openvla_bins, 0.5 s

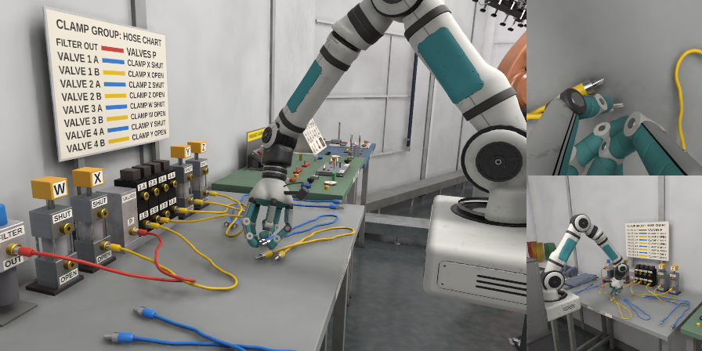R 2 156 925, -15 97 -18, -97 -11 19, 28, tips 0 -16 146, -20 7 93, 16 21 146, -14 20 147, 12 4 124. Base. Camera 393, 1 -98 -22

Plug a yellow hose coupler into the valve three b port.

128 134 129 128 128 128 46 128 128 128 128 128 128 128 128 128 128 128 128 128 128 128 128 128 128
